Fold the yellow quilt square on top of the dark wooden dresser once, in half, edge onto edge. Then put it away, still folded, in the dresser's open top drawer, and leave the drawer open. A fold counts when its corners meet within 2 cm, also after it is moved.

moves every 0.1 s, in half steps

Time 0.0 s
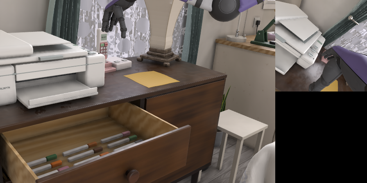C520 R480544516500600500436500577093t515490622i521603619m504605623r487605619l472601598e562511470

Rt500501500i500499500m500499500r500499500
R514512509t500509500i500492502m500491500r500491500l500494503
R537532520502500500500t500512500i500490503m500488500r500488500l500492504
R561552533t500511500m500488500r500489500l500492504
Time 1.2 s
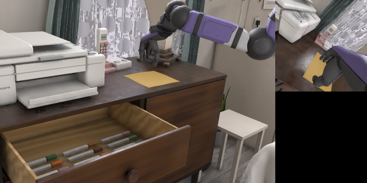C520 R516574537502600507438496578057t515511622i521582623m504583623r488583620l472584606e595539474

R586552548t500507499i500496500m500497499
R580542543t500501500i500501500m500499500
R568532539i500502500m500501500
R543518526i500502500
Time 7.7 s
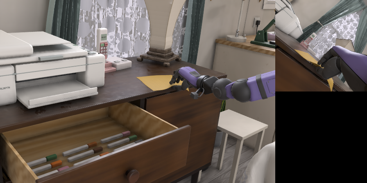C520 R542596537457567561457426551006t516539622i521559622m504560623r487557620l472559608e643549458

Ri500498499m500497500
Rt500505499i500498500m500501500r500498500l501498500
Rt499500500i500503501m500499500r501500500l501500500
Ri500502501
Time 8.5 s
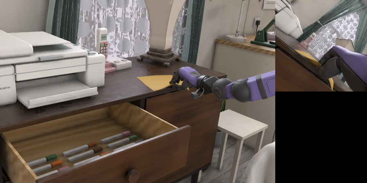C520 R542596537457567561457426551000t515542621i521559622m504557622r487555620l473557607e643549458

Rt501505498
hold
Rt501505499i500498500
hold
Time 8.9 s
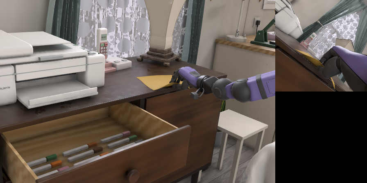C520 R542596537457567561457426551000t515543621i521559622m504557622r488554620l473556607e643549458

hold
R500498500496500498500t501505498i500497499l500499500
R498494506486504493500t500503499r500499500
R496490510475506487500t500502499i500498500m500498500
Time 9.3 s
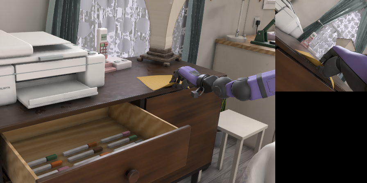C520 R542596537459570559456428554000t515544621i521559622m504558622r488553620l473556607e643549458

R494488512469508485500t500503499
R493486514467508483500t501506498i500497500m500498500
R494488512465508485500t501505498i500498499
R494488512465508485500t500504498l500499500
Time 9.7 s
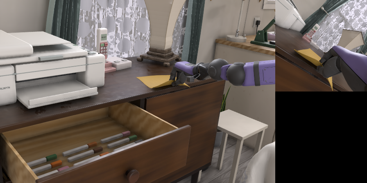C520 R541594539470585543452448570000t515543622i521558622m504557623r488553620l473555607e641549459

R496490510465508485500t500503499r500499500
R494488510465508485500t500502500i500499500
R496490512465506483500
R493490514465502483500t500501500
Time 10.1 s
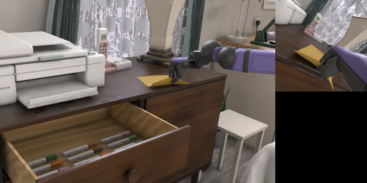C520 R540592540482596522452472583000t515543622i521558622m504557623r488552620l473554607e633549463

R493490514465502483500l500499500
R493490514463502482500
R493492514463502482500
R495494514463502482500
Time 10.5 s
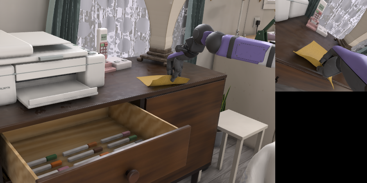C520 R539591542494600498451499587000t515543622i521558622m504557623r488552620l472553607e621548470

R493494514463502482500
R491494516463502482500i499500500
R491496520463504484500
R493496520463504484500
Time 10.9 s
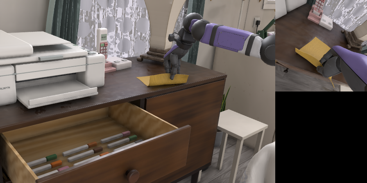C520 R538589544506596473454527585000t515543622i521558622m504556623r488552620l472553607e608543481

R493498520463504484500
R489498520465504485500i501500500
R487502527467502481500
R482498539473498477500
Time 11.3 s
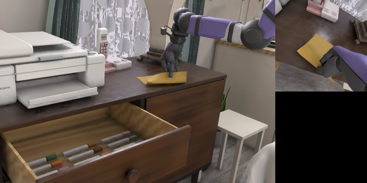C520 R537589547515585450461552576000t515543622i521558622m504556623r488552620l472553607e595533494

R474496557485494475500
R471502565497494480500
R471510567510502492500
R477518561520512509500
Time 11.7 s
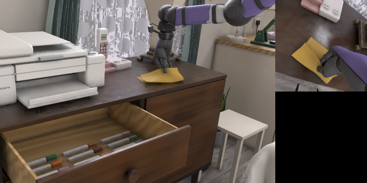C520 R532588559527580447466560573000t515543622i521558622m504556623r488552620l472553607e585517508

R482524545523516519500
R491524532521514521500
R495518516513508515500
hold
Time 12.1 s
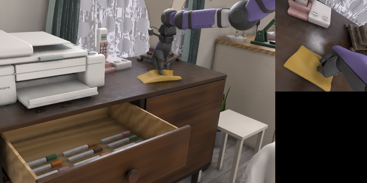C520 R529593567514588455467546582000t515543622i521559622m504556623r488552620l472553607e590522508

hold
hold
hold
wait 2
Rt500500499r500501500l500501500
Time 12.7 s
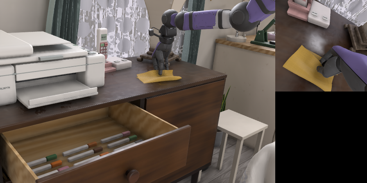C520 R528593567513589456467546583000t515543622i521559622m504556623r488552620l472553607e591523507

R500500500500500502500t500498500m500501500r500504500l500504501
R498498502502500502500t500492500i500503501m500505500r500505499l498510501
R498498506504500500500t500494500i500501500m500503500r500507500l501504500
R494496508508500500500t500489500i500507501m500508500r500508500l500509500
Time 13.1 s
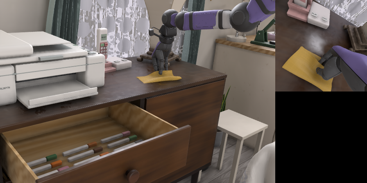C520 R528592567512590457467544583009t515536622i521560622m504560623r488558619l472560608e591523507

R494494512510500500500t500496500i500502500m500503500l501504500
R493494514512498502500t500491500i500508501m500508500r500509500l500510500
R491488520514498503500t500496500i499503500m500503500r500505500l500505500
R493482520516498505500t500492500i499508500m500508500r500509500l500508500
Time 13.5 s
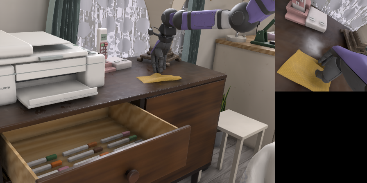C520 R527591571511593465465536586023t515529622i521567623m504567623r488567619l472569608e589523506

R493472514520500507500t500498500i500502500m500502500r500503500l500502500
R500468496524500509500t500490500i500509500m500510500r500510500l500508499
R505468474528500511500t500497500i500503500m500503500r500503500l500503500
R510480452530498511500t500493500i500507500m500507500r500507500l500507499
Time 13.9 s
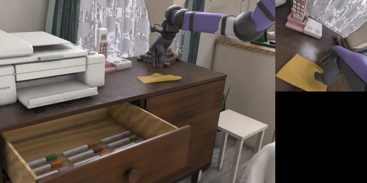C520 R526584570504598482463518591037t515522622i521574623m504574623r487575620l472576607e592529498

R513494436532496509500t500496500
R513506426532496509500r500503500
R511508426532498509500
R511508432530498509500
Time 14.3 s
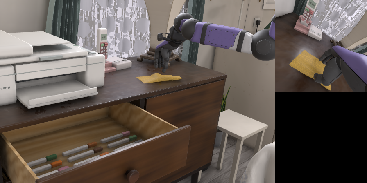C520 R529585557497600503461496592045t515518622i521577623m504578623r487578620l472579607e602540482

R508508440524498509500
R505506464514498505500
R501502486
hold
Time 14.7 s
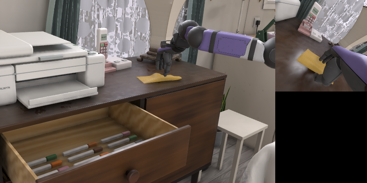C520 R529586551494599512460486590045t515518622i521577623m504578623r487578620l472579607e609544474

R500500500500500500500
hold
hold
R500504512496514500500
R499508522494528498500
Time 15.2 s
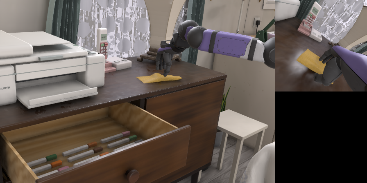C520 R530586551494599512462487592045t515518622i521577623m504578623r487578620l472579607e608544475

R497508530494536498500
R499510526492538496500
R501510528492538498500
R497508528492538498500
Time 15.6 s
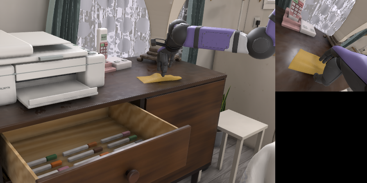C520 R529588557498600508487492599045t515518622i521577623m504578623r487578620l472579607e596538480

R501510528492538498500
R495512526492536500500
R493520524492536500500
R493530518492534500500
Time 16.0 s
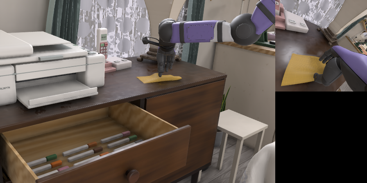C520 R529591562500600502512498599045t515518622i521577623m504578623r487578620l472579607e584529486

R492530512496526500500
R498530506498510500500
R500520502498482500500
R500508500498454500500
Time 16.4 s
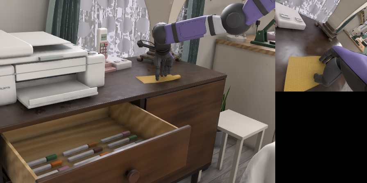C520 R527595564500600500519500598045t514517622i521577623m504577622r487578620l472579607e580524489

R504510498500432500500t501500500
R504508498500418500500
R506508498500416500500
R506508496500418500500m501503501
